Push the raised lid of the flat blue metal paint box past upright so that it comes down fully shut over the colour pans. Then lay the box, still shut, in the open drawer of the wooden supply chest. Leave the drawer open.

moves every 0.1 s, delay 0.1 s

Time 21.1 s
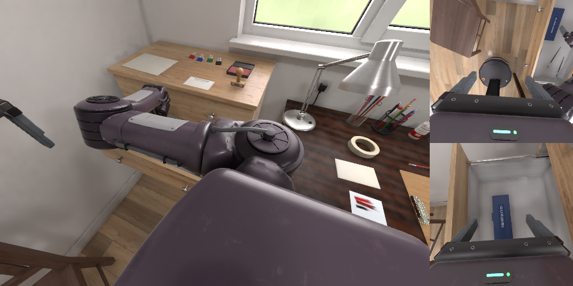C550 R417642390447582524540499592110e449553307 L419556281500600500539500592110e458481202

R501470498
R501483499
hold
hold
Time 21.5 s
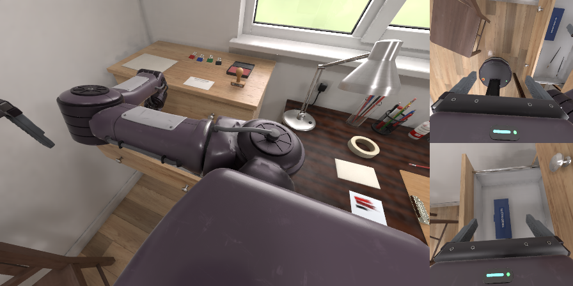C550 R417632390447582523540499592110e448547305 L419556281500600500539500592110e458481202

hold
hold
hold
hold
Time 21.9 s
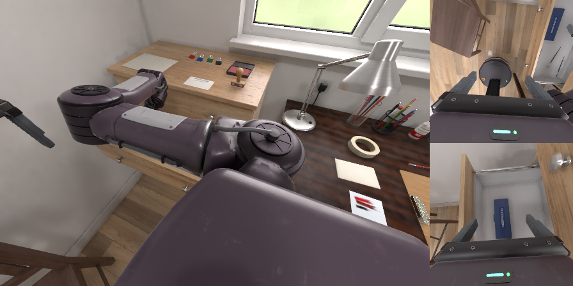C550 R417632390447582523540499592110e449547305 L419556281500600500539500592110e458481202

hold
hold
hold
hold
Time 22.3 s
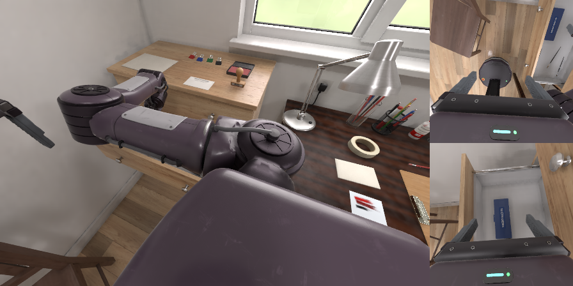C550 R417632390447582523540499592110e449547305 L419556281500600500539500592110e458481202

done
